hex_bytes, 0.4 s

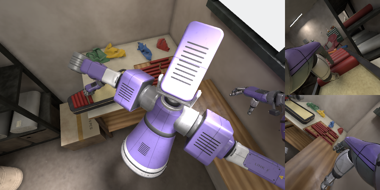R 500 634 325, 0 100 0, -43 0 90, 96, tips 15 -12 123, 21 106 124, 4 106 125, -13 107 122. L -405 923 548, -39 90 -21, 80 44 41, 18, tips 15 -24 125, 15 -70 125, 7 -44 72, -10 -40 66. Base. Camera 1006, 0 86 51, 100 0 0

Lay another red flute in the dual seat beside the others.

8008008008008008000008008008008008008008008008008008008007FC7A882E800800800D0080080080080080080080180381B800800800800800800
